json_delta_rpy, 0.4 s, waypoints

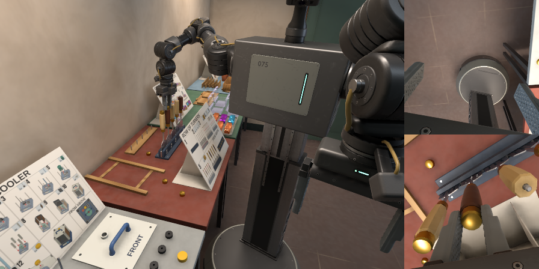R 18 -592 266, 0 0 -100, -100 -2 0, 24. L 581 252 465, 0 0 -100, 0 -100 0, 110. Camera 917 219 747, -74 -48 -47, -56 83 3

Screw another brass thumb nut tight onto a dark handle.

{"right": {"position": {"x": 0.1, "y": -0.2, "z": -0.1}, "rotation": {"roll": 0.0, "pitch": 0.0, "yaw": -0.7}, "grip": 0.35}, "left": {"position": {"x": 0.1, "y": 0.0, "z": 0.0}}}
